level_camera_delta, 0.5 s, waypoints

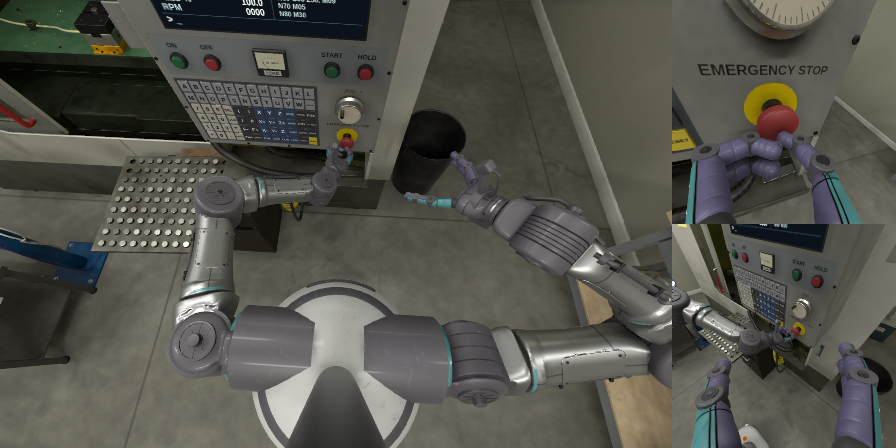R 153 365 231, -53 42 74, 78 -11 62, 83, tips 0 -50 96, 8 49 97, -8 49 97. L 27 599 468, 35 30 89, 93 0 -37, 0, tips 0 0 95, 8 -7 72, -8 -7 72. Camera 1982, 0 92 39, 100 0 0

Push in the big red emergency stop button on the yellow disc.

R500501504500500500500 L500500507499499500500t500500501i500500500m500500500
